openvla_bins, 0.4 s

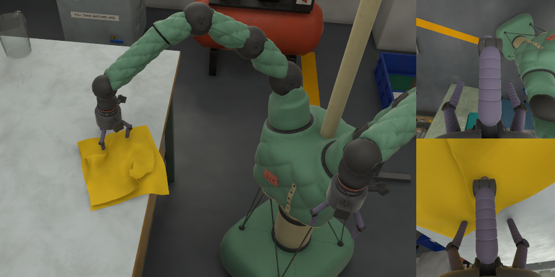R -331 2 1621, -7 65 76, -98 11 -19, 102. L 311 203 1166, -4 68 74, -64 -58 50, 102. Camera 2027, 4 -68 -73

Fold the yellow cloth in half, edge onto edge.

129 130 127 130 89 86 253 128 128 128 128 128 128 255
